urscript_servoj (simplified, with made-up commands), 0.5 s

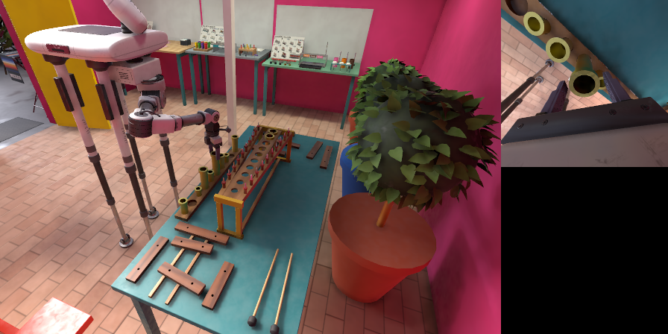R joints 65 95 -101 138 -96 78 18, 560 15 149, 1 0 -100, 82 -57 1, 67. Torso joints 660. Base. Camera 1175 -1061 933, -29 76 -58, 93 36 1
servoj([1.1339, 1.6659, -1.7696, 2.4138, -1.6672, 1.3686, 0.3214])
rq_move(99)
set_torso([0.660])
set_base([0.000, 0.000, 0.0000])

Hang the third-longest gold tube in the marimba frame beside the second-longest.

servoj([1.1361, 1.6725, -1.7551, 2.4165, -1.6521, 1.3734, 0.3199])
rq_move(169)
